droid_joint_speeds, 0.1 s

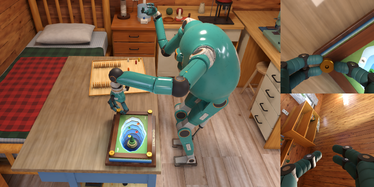R joints 45 24 67 114 -56 83 96, 381 -382 1189, 40 73 56, -88 12 47, 20, tips 0 -20 145, 12 18 147, -12 18 147. L joints 82 88 -57 89 -84 89 162, 512 435 903, 0 -1 -100, -76 64 0, 18, tips 0 20 129, 12 -16 130, -12 -16 130. Torso joints 415. Base. Camera 375 1360 1765, 2 -78 -62, -100 -3 0

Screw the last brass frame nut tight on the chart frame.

[0.00, 0.00, 0.00, 0.00, 0.00, 0.00, 0.00, 0.84, 0.000, 0.000, 0.000, 0.000, 0.000, 0.000, 0.000, 0.000, 0.000, -0.05, -0.03, 0.07, -0.01, -0.03, 0.04, -1.96, 0.98, 0.000, 0.000, 0.000, 0.000, 0.000, 0.000, 0.000, 0.000, 0.000, 0.000, 0.000, 0.000, 0.00]
